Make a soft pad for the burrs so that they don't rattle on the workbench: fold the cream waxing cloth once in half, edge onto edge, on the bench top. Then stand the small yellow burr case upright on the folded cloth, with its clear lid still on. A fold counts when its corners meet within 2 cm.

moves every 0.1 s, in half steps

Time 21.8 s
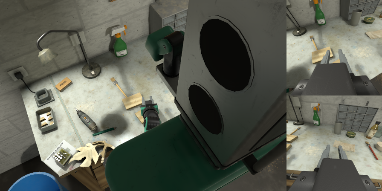C560 R572770423454530584588500548028e582751313 L498772408491554584599500510028e497748297

L449502470500488500540
L417506451498480499540
L398506440498476499540
L385508434498472499529
L382506431500472500500
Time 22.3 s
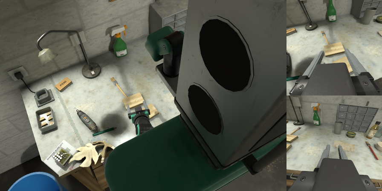C560 R572770423454530583588500548028e582751313 L481773398480555581597499524079e495750288

L382506431500472500500
L381506428500472500500
L381508428498470499500
L381508428498470499500
L381508428497470501500
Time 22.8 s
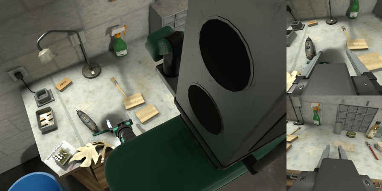C560 R572770423454530583588500548028e582751313 L458774384466556576591499541080e494751278

L381508428497470501500
L381508428497470501500
L381506428500470500500
L381506428500470500500
L381506426498470499500
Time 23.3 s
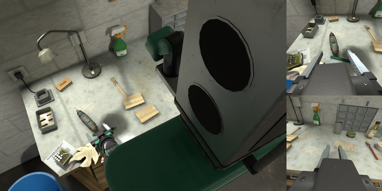C560 R572770423454530583588500548028e582751313 L431776367450556566579499561080e494751276

L381506426498470499500
L381508426498470499500
L381508426497470501500
L383508427497470501500
L390506431497472501500
